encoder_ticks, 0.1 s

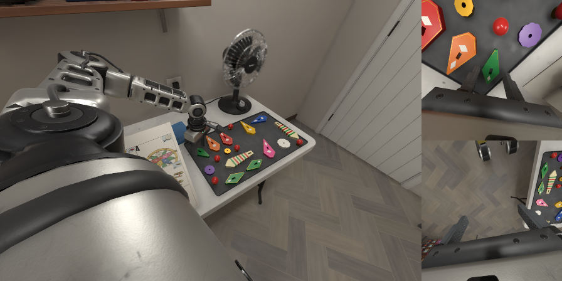R joints 104 32 -68 101 -71 115 -104, 384 -120 1139, 0 0 -100, 0 100 0, 110. L joints 70 82 -100 106 78 -63 133, 340 416 781, 0 0 -100, -96 -28 0, 52. Torso joints 396. Base. Head 49 46. Camera 93 61 1270, 46 52 -72, 75 -66 0
3229,2415,1270,3202,1238,3359,861,110,2850,2982,907,3257,2937,1336,3566,52,396,0,0,2048,2602,2570

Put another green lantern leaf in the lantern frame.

3228,2415,1270,3203,1238,3359,861,110,2847,2971,905,3244,2938,1342,3565,52,396,0,0,2048,2601,2570
